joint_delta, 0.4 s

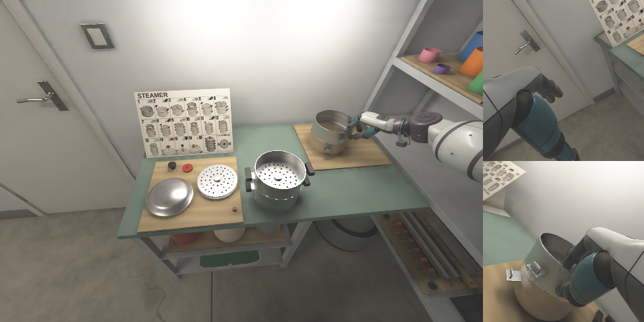R joints 66 69 -58 68 144 -34 -76, 793 -593 124, 37 22 -90, 78 45 43, 0, tips 21 48 152, 33 67 154, 7 66 155. L joints -41 70 65 111 80 -59 3, 499 664 263, 0 0 -100, -100 0 0, 119, tips 21 14 152, 30 -130 154, 6 -130 154. Torso joints 497. Base. Head -8 47. Camera 184 -11 684, 67 -9 -73, -14 -99 0

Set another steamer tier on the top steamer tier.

R537520515527469424527500t503527489i497487494m500485493 L500500499499500501499500 B500500500
